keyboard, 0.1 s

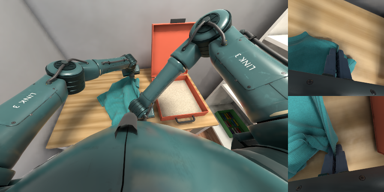R 1 512 234, 10 96 27, 98 -14 13, 3. L -95 486 550, -9 89 44, 97 -3 26, 4. Base. Camera 534, 0 80 60, 100 0 0

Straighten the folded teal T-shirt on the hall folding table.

R> z2 L> d1 r10 w5 i1
